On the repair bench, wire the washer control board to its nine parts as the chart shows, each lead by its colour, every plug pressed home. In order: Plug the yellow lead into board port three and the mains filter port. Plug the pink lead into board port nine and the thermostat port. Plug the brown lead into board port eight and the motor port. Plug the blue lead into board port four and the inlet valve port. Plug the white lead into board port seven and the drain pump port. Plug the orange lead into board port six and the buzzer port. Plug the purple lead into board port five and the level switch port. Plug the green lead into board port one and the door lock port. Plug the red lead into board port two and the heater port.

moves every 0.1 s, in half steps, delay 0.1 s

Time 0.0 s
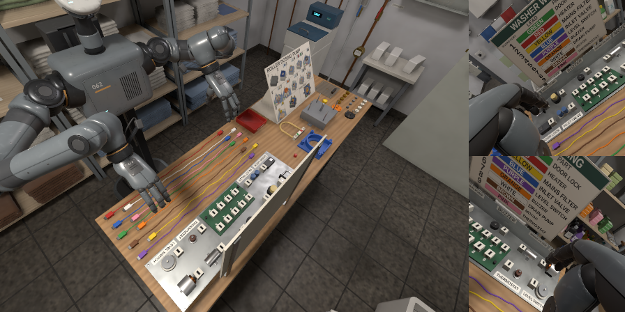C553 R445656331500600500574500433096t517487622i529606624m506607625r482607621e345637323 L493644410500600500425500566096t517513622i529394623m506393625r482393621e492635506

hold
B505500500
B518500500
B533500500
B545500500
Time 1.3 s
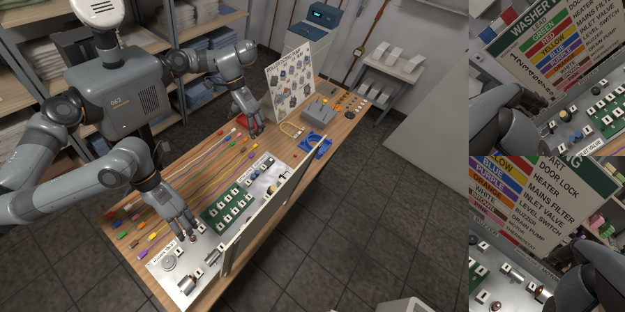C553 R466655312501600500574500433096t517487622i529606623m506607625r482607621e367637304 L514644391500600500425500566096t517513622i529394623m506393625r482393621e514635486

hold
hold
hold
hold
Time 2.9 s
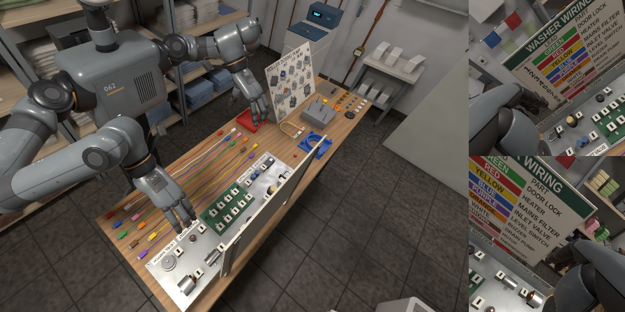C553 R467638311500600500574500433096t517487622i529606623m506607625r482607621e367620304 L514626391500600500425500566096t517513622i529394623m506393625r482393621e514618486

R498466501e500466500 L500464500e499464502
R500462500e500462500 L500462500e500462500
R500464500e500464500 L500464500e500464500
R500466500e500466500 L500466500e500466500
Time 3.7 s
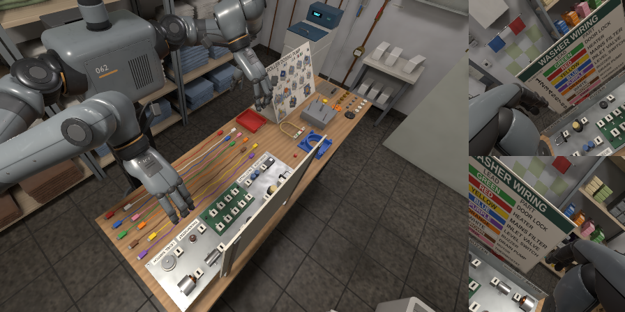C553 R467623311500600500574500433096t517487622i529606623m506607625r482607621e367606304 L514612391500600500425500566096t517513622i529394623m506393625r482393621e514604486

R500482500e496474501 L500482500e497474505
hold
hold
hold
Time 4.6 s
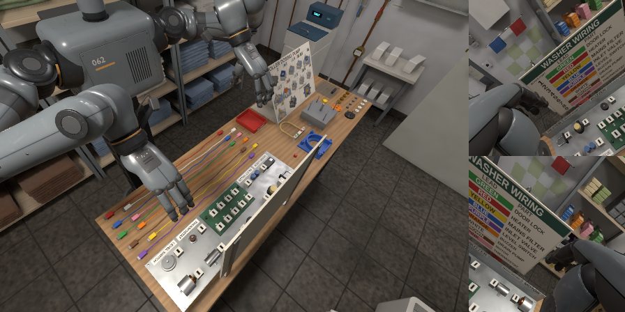C553 R467620311500600500574500433096t517487622i529606623m506607625r482607621e367601304 L514609391500600500425500566096t517513622i529394623m506393625r482393621e514599486

Li500501500m500556469r505559478
Lm500545455r504558453
Lm500522462r502533450
Lr500508469
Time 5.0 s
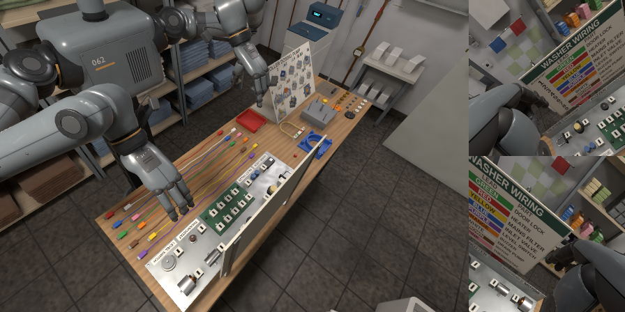C553 R467620311500600500574500433096t517487622i529606623m506607625r482607621e367601304 L514609391500600500425500566073t517513622i529395624m506450595r487452599e514599486

Lr500500490
Lr500500497
Lm500500499
Rm500487500r500495501
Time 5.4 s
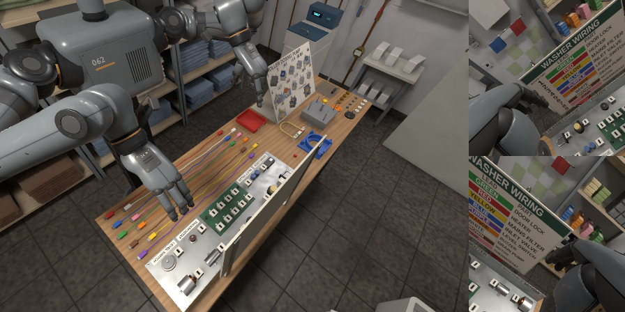C553 R467620311500600500574500433096t517487622i529606623m506607625r482607621e367601304 L514609391500600500425500566071t517513622i529395624m506456575r487460568e514599486

Rm500461491r502473499 Lr500500499
Ri500499500m500444469r505441478
Rm500455455r504442453
Rm500478462r502467449
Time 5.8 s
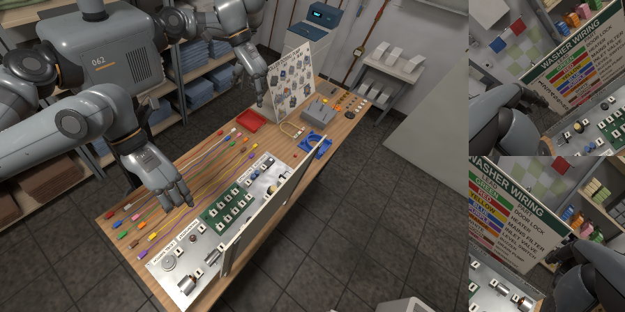C553 R467620311500600500574500433076t517487622i529605624m506556604r486559610e367601304 L514609391500600500425500566071t517513622i529395624m506456575r487460567e514599486

hold
Rr500499491
Rr500500497
R498504501t500502501i500499501m500500499 L501504502t500498501i500501501
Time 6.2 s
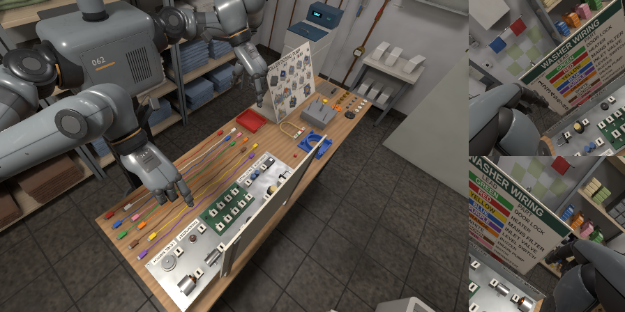C553 R467620311500600500574500433071t517487622i529605624m506544576r487540568e367601304 L514609391500600500425500566071t517513622i529395624m506456575r487460567e514599486

R494516502497502503500 L504516507503498497500
R489536504493504504500t500504501i499493501 L511536515506496494500t500496501i499506501
R481560506488504508500 L518562524507494489500
R475576506484506509500t500507501i500494500 L520584532510494486500t500493501i499507501
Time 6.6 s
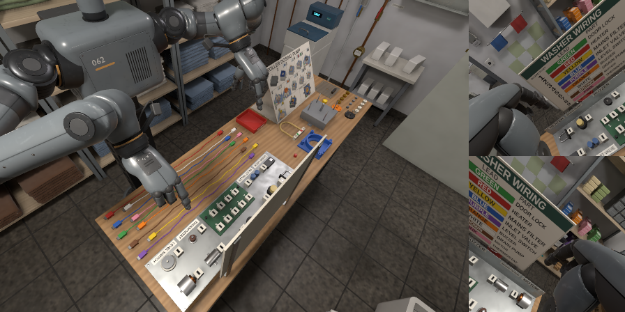C553 R465626311498600497573499432065t517490623i528600625m506544575r487540567e366602304 L516615393503600504424500565065t517510623i528400625m506456575r487460567e513599489

R472584504482508510500t500508501i500494500 L523596535512492484500t500492500i500506500e477508541
R471586502483508512500t500510500i499491500 L524600537512492484500t500490500i499509500e477510534
R471586502483508512500t500510500i500494500 L524600537512492486500t500497500i500502500
R471588502483508512500t499511500i499492500 L524598539512492484500t500486501i499513500m500500498r500500498
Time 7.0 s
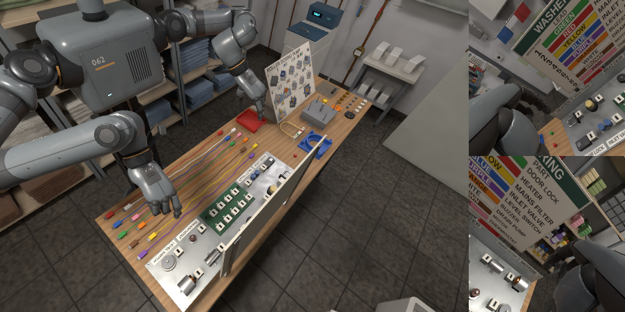C553 R458647312488598482569495428048t517503624i527590625m506544575r487540567e363606305 L522639403515598514420504560050t517499623i528409625m506456575r487460567e506601499

R471586502483508512500t500510500 L524596537512490484500t500495500i500504500m500501500r500500501
R471586507483508512500t500507500i499491500e509540508 L524598537514490483500t499492500i499507500m500500501r500500501
R471586507483508512500t500509500i499488500 L526598536512492484500t500491500i500504500m500500501r500500501
R473590506483508512500t500505500i499492500e520524504 L526596536512492484500t500490500i499510500
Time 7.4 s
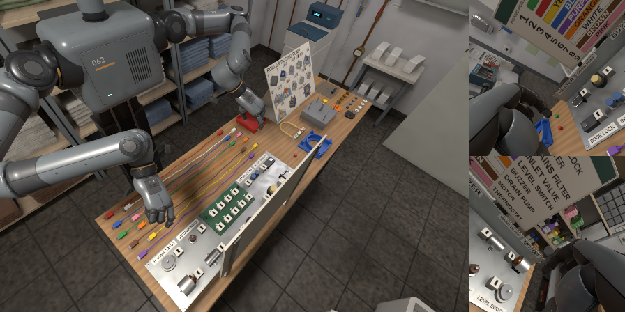C553 R452664312480594472565492424034t517512624i527582625m506544575r487540567e364612306 L527658410524594524417507555038t517491624i527416625m506456575r487460567e505603502

R473590506481508512500t500497500i500499500e535506498 L526596538512492484500t500491500i499511500
R476578505482508510500t500499500i500497500e541500496 L525586534512492486500t500493500i499512500
R482556503488506508500t500506500i499492500e533502498 L515564523509494489500t500493500i500506500
R487536504493504504500t500511500i499489500e523504499 L508544512506496492500t500492500i499507500e511498482
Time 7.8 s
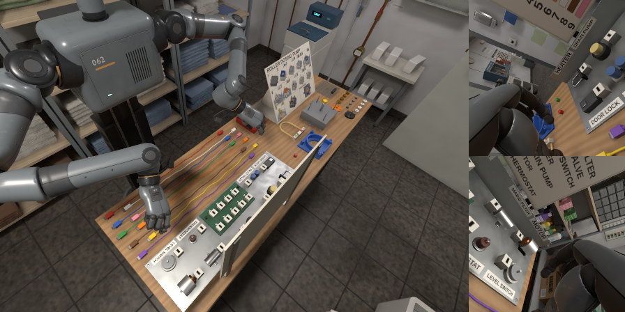C553 R446682313471587461561486422029t517514624i526575625m506544575r487540567e370615306 L533677418532588534415512551021t517480624i526429625m506456575r487460567e503611502

R487530504495502504500t500512500i500495500e519504500 L505536509505496494500t500493498i499510497m500500499r500500499e534458462
R489530504493502504500t500501500i500498500e525500501 L505534509505496494500t500499500i500503500m500499500r500500499e545442449
R490530503493504504500t500500499e532496501 L508536512506496494500t500500499i500501500m500500501r500501500e544446438
R491528505494504506500t500504500i500498500e534496500 L507536515506496494500t501494499i500505499m500500499r500500499e540450431
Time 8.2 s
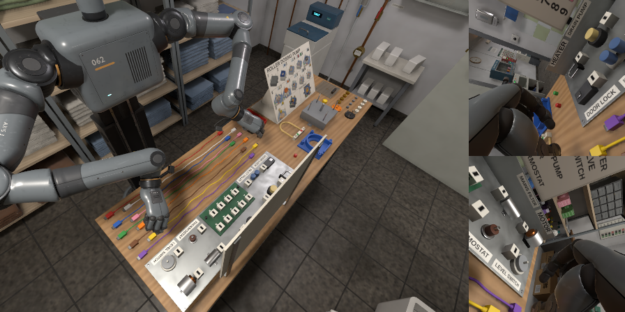C553 R443689314467584457560484422016t517523624i525567625m506544575r487540567e375615306 L534685420536585538414515549011t517474623i525436624m506456575r487460566e509606495

R490526507494504506500t501514497i499488496m500500499r500500499e532498503 L505536515506496494500t500498500i500499500m500501500r500500501e536464426
R488526508493504504500t500501500i500499500e530502503 L504534513508494491500t500495500i499505499m500500499r500499500e527480431
R488526508493504504500t500501500i500500501m500500501r500500501e533502505 L504532511508496491500t499502501i500496501m500500501r500500501e521494437
R490524507495502504500t501509498i500492498m500500499r500500499e529504506 L501532510506496494500e513500448
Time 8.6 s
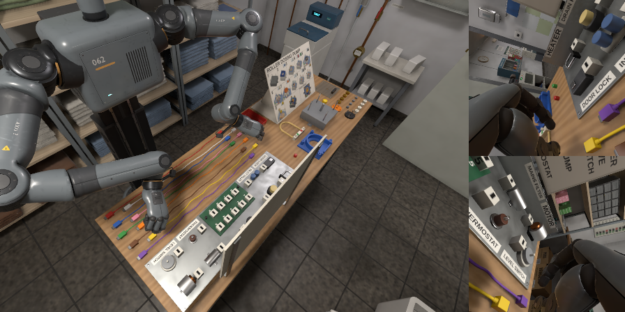C553 R440696315462580453558482421009t517528623i525563625m506544574r487540566e384615307 L536694424541580544414518547006t517470623i525439624m506456574r487460566e517598476

R492520507495502504500t500499500i500502500m500500501r500500501e523506506 L503528510506496494500e509504455
R495512504497502503500e514506504 L502516506t500501500e504506474
R498504501t499494502m500500501 Le501500491
Ri500502501 L498500501
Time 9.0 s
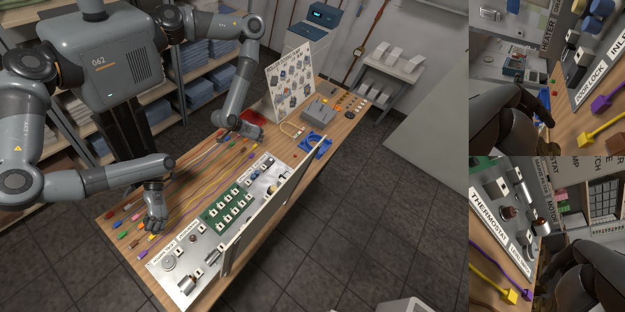C553 R439698316460578452558481421008t517529623i525564624m506544575r487540567e387616308 L537698425542578547413519546010t517472624i525435625m506456575r487460567e518598470

hold
hold
hold
R500522500492500507500e530510510 L496522501508500493500e503516463
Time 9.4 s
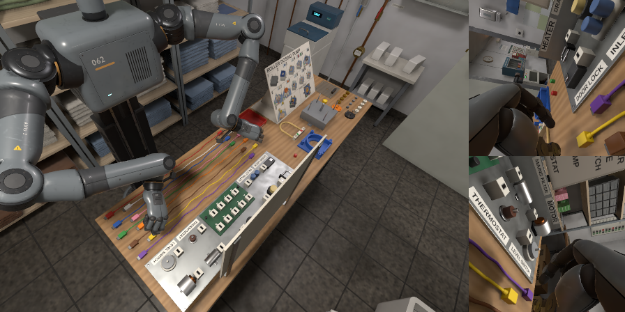C553 R439698316460578452558481421010t517528624i525565625m506544575r487540567e387616308 L537698425542578547413519546010t517472623i525435625m506456575r487460567e519598470

R500544500483500513500e559522522 L492542500517500487500e503534428
R502550499480502517500e564530531 L493548498520502483500e498546419
R504546501482502516500e557532535 L497546497518502484500e492548427
R503538503484500515500e545530532 L495540497516502485500e489546443
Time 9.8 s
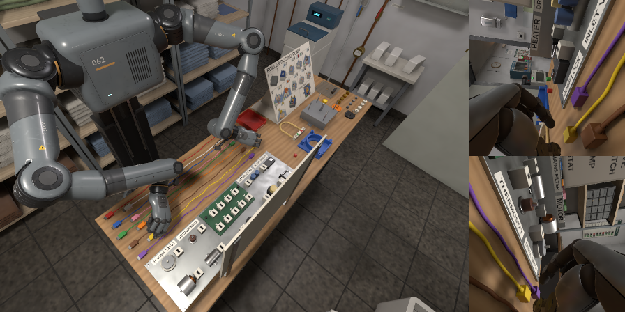C553 R439707315452567444559477423010t517528624i525565625m506544575r487540567e397620312 L536706425549567555416522549010t517472623i525435625m506456575r487460567e519605458

R499528504487500512500e536522529 L496530499513502488500e487540456
R499516502492500507500e524510518 L496518501508500493500e491520471
R501508502e515500508 L498508499e496506480
R500504500 L499504498
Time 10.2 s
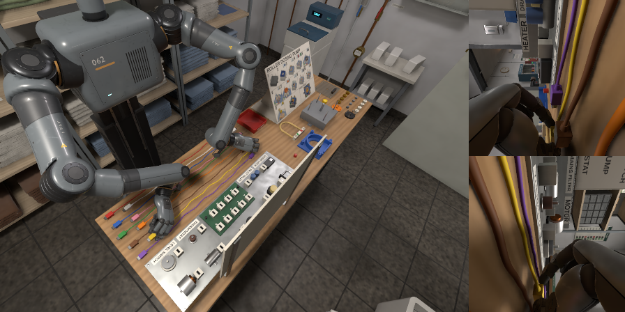C553 R439712316447558438561475425010t516528624i525565625m506544575r487540567e405625318 L535711425554559560418524551010t517472623i525435625m506456575r487460567e517612448

hold
hold
Rt502505500i500497500 Lt501497500i500502500
Rt501507500i499495500 Lt501495500i500505500
Ri499494500
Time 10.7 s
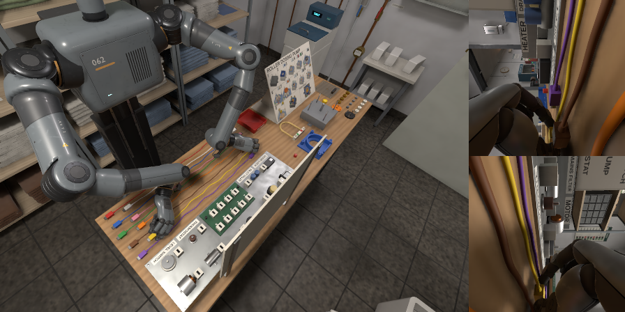C553 R439712316447559438561475425009t516529624i525564625m506544575r487540567e406625319 L535712425554559560417524551009t516472623i525435625m506456575r487460567e516613447

Rt500506500i499494500 Lt500496500i499505500
Rt501504498i500496498m500500499r500500499 Lt500501500i500501500
Rt501509497i499492497m500500497r500500497 Lt501497499i500504499m500500499r500500499
Rt502513495i499487494 Lt501492498i499508497m500500497r500500497
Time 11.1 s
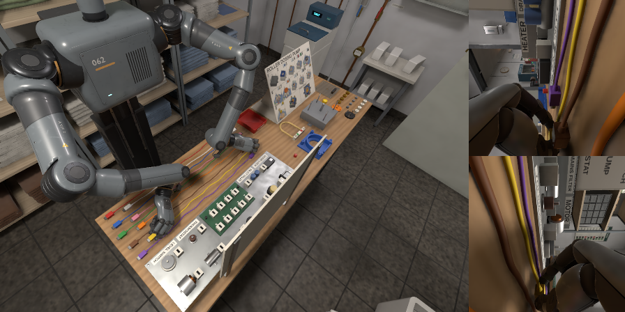C553 R439712316448559438561475425003t516533624i525561626m506544575r487540567e406625319 L535712425554559560417524551004t516469624i525439625m506456575r487460567e516613447

Rt502513496i499487495m500500497r500500497 Lt501490498i499509497
Rt503513496i499487495m500500497r500500497 Li499509497m500500497r500500497
Rm500500497r500500497 Lt502490498i499510497m500500497r500500497
Rm500500497r500500497 Lt502490497m500500497r500500497
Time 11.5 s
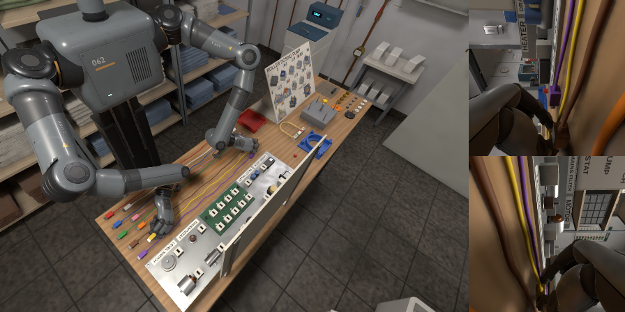C553 R439712316448559438561475425001t515534623i525560625m506544571r487540563e406625319 L535712425554559560417524551002t516467623i525440625m506456572r487460564e516613447

Lm500500497r500500497
Rm500500497r500501497 Li499511496m500500497r500500497
R500498500t504516495i499485494m500500497 L500498500t503488496i499513495m500500497
R504488501505500496500t505520493i499481492m500500497r500501498 L498488494495500504500t504483495i499517493m500500497r500499498e504478493
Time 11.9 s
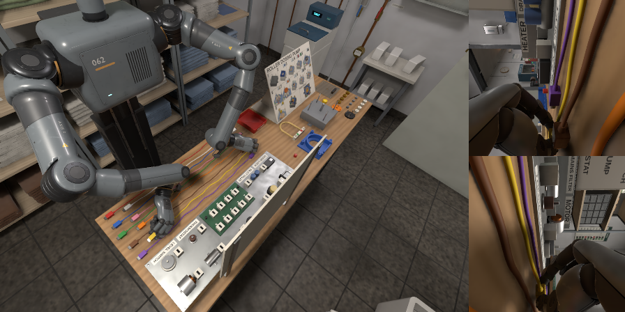C553 R439712316448559438561475425001t515534623i525560625m506544568r487540559e406625319 L535712425554559560417524551002t516467623i525440625m506456568r487460560e516613447

R510474499510500491500m500500497r500501498e501466483 L496472487490500507500t504482494i499518492m500500497e507458488
R517454495514500485500t505520493i499480492m500501498e504436474 L494452473485500513500t504481494i499519492r500499498e509432489
R522438491521502479500r500501499e499414469 L491438463479498519500t504481493m500499498r500499499e514418506
R526428490524502476500e490402467 L490428459473498521500t505480493i499520492r500499499
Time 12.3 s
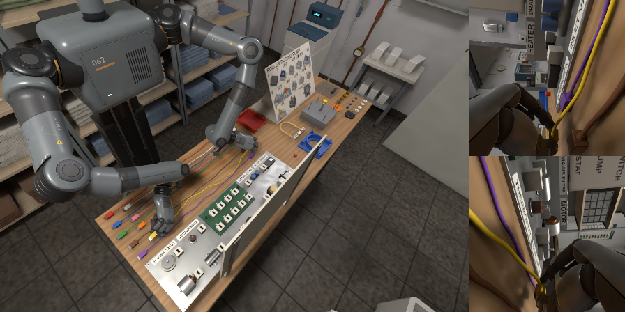C553 R441707315452566443559476423001t515535623i525559625m506544564r487542557e406617315 L534706422551566555416523550001t515466623i525441625m506456565r487459558e518604445

R528426489526502475500e486396473 L487426458472498523500i498520491r500499499
R529426491527502477500e472402475 L487428456473498523500
R531430493527502477500 L489434451473498523500
R538448488526502475500 L488450441472500523500
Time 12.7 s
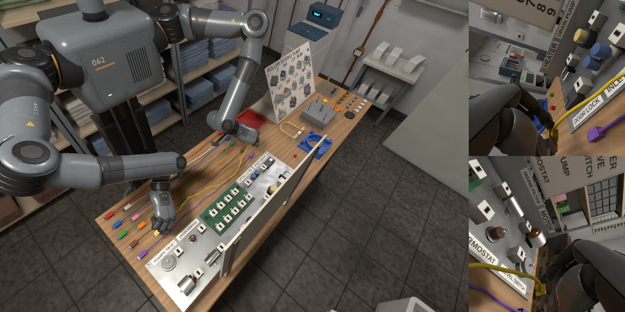C553 R449690314467585460554482418001t514535623i525559625m506545563r486542556e400592307 L531689410536585538412517544001t515466623i525441625m506455563r486458556e519584457

R545468484526502475500 L486466433472500523500
R551482482526502475500 L485480425473498523500
R555490483526500475500 L488490418473498523500
R557494481526500475500 L485494417472498525500
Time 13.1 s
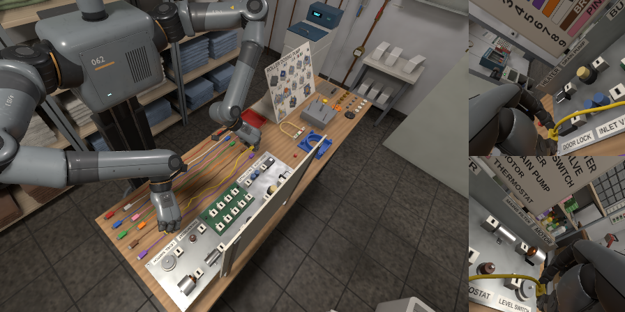C553 R458684312481595476550488414001t514535623i525559625m506545563r486542556e393588306 L528683397522595522409511541001t515466623i525441625m506455563r486458556e519581459

R555496481527502473500 L485494417472498523500
R553496482527502473500t507521492 L485494417472500523500
R552498480525500473500 L483496417472500523500t507480493
R552500480526500475500 L486498419470498524500
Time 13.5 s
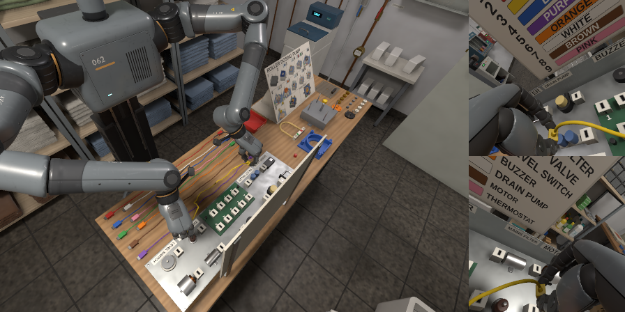C553 R473682308503600499548498412001t515535623i525559625m506545563r486542556e387589304 L524682375502600499408502538001t515466623i525441625m506455563r486458556e519584455

R552500480526502475500 L486500421470498524500
R554498479527502473500 L486502421472498523500
R555500481527502473500 L486502419472500523500
R553504482526502475500 L486504421472500523500
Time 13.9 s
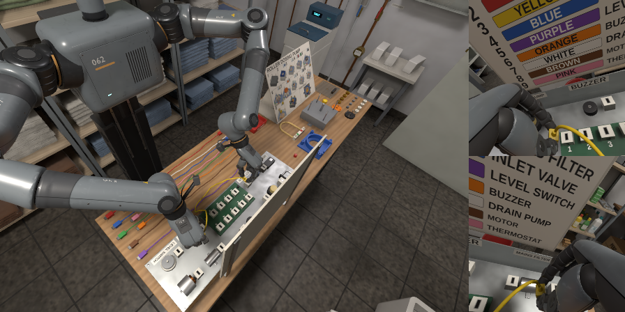C553 R484682305519597516548505412001t515535623i525559625m506545563r486542556e385592304 L520682358486597480407494537001t515466623i525441625m506455563r486458556e519588452

R550510485526500475500 L487510429472498523500
R539526490524500476500 L487524445473498521500
R525542494521502479500 L489540466476498518500
R512552498516502483500 L492550488481498514500
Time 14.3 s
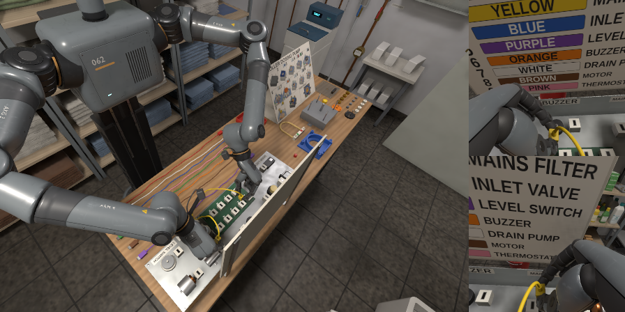C553 R496685302538586536549514414001t515535623i525559625m506545563r486542556e387602305 L517685341469586459409486539001t515466623i525441625m506455563r486458556e519598447

R502554499512502486500 L494552500486498510500
R499546502 L494544506
R499534502503500497500 L494532506496500501500
R501524502 L497522503498500501500
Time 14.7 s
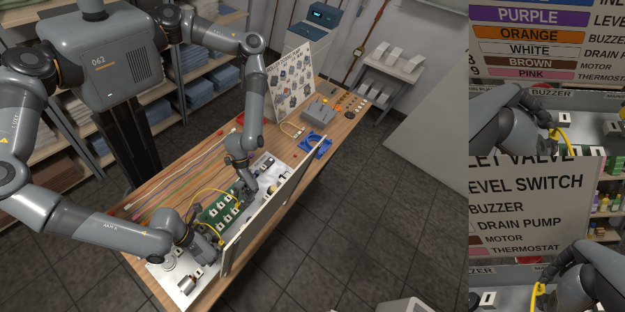C553 R498695302545579542550517415001t515535623i525560625m506545563r486542556e388609306 L515694340464580452410483539001t515466623i525441625m506455563r486458556e518606447

R500516500 L497516503
L498506501
hold
Rt507520493i498480491
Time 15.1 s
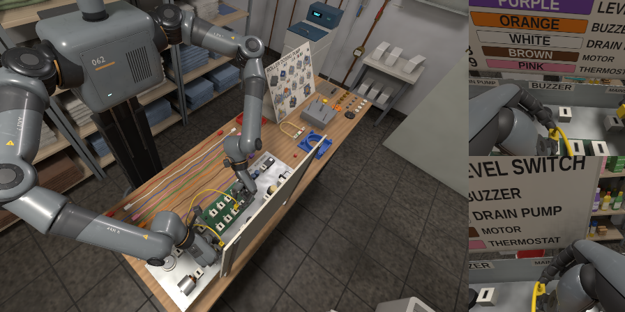C553 R498698303545579542550517415001t515535623i525560625m506545563r486542556e388611307 L515697340464579451410483539001t515466623i525441625m506455563r486458556e518607447

hold
R500500500501502502500
R501506502504508505500 L498506501503500503500
R501510504505512509500 L498512501504500505500
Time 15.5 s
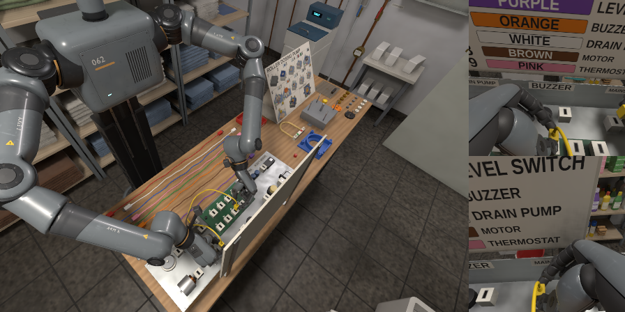C553 R498698303545579542548518414001t515535623i525559625m506545563r486542556e389611307 L514697340464580451410483539001t515466623i525441625m506455563r486458556e518607447

R501510502502510506500 L500512500503500503500t507479492
R502510499501504502500 L500510500
R501510502 L500508500
R499508502 L500506500
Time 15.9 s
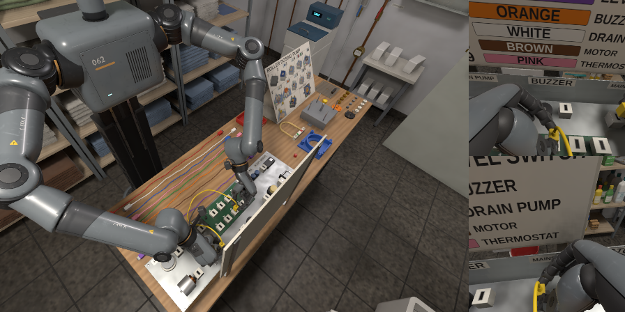C553 R498700303544580541543521412001t515535623i525559625m506545563r486542556e391611307 L514700340462580453410480539001t516466623i525441625m506455563r486458556e517608445

R498508501 L500506500
R498508501 L500508500
R498508501
L500506500
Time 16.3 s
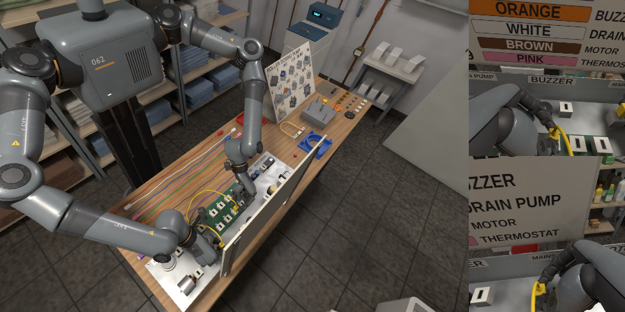C553 R498701303544580541543521412001t516535623i525559625m506545563r486542556e391612307 L514701340462580453410480539001t516466623i525441625m506455563r486458556e517609445

hold
hold
R499510502495500506500t507524491i498477489 L498508501505500494500t506476491i498524489
R501512504490500509500t507526490i498475488 L498510501509502487500t507474489i498526487
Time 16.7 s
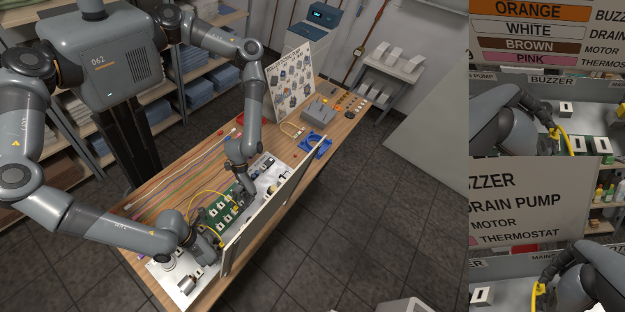C553 R498701303545580541543521412001t516535623i525559625m506545563r486542556e391612307 L514701340462580453410480539001t517466623i525441625m506455563r486458556e517609445

R501516504489500512500t507526489i498474487 L498514501510502486500
R501520504490500514500 L499516498512500490500
R501522502489500512500 L499520498514500490500
R500524500489500512500 L500522500514500490500
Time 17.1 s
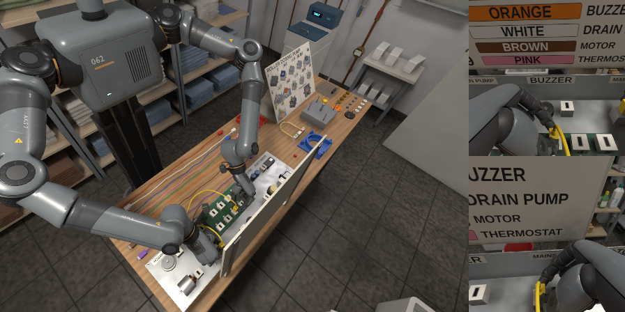C553 R498702303539586533541516410001t515535623i525559625m506545563r486542556e395611308 L514701340470586459409486538001t517466623i525441625m506455563r486458556e516608441

R500526500491500511500 L500522500512500492500
R502524501493500511500 L499522498511500495500
R501526502 L500526500507500496500
R498528501 L502526499506500498500
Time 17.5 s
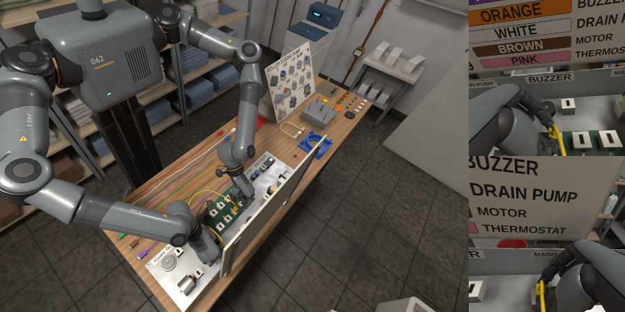C553 R498703303535589528541513410001t516535623i525559624m506545563r486542556e397611309 L514702340474590464408489538001t517466623i525441625m506455563r486458556e516608439

R498520501499500504500t504526489i498475488 L502520499t503474490
R498512501 L500510500
R500504500 L500502500
R498496499 L500496500
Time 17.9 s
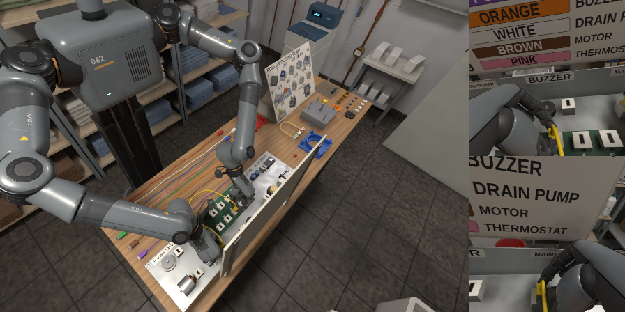C553 R498703303534590527540512409000t514535623i525559625m506545563r486542556e397610309 L514702340475590465408489537001t516466623i525442625m506455563r486458556e516608439

R498496499
hold
hold
Rt506520493i499481492 L501498502t504480493i498520492
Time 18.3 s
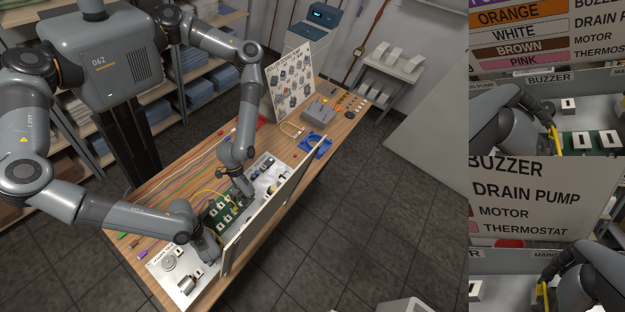C553 R498702303533590528540513409000t513536623i525559625m506545563r486542556e397609309 L514702340475591466408488537001t515466623i525442625m506455563r486458556e516607439

R498498501t502507498i499493498 Lt502493498i500507498
Rt500499500i500501500 Lt500501500i500499500
Rt500499500i500501500 Lt500501500
Rt500498500i500501500 Lt500502500i500499500
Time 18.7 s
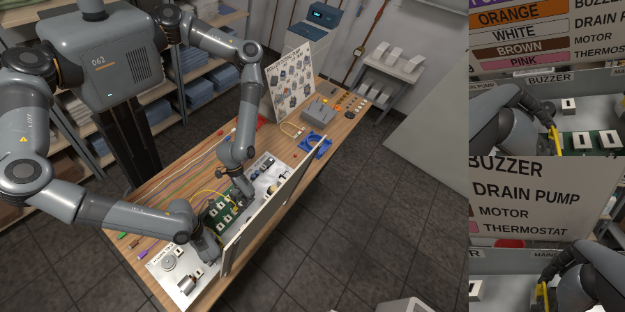C553 R498702303533590528540513409002t513534623i525561625m506545563r486542556e397609309 L514702340475591466408488537003t515467623i525440625m506455563r486458556e516607439

R500500500t500498500i500501500 Lt500502500i500498500
Rt501494500i501505499m500500502r500499502 Lt501506500i501495500m500500502r500501502
Rt502494500m500499505r500499505 Li500495499m500501505r500501505
Rt502495501i500503500m500498507r500499505 Lt501503500i500497500m500502507r500500506
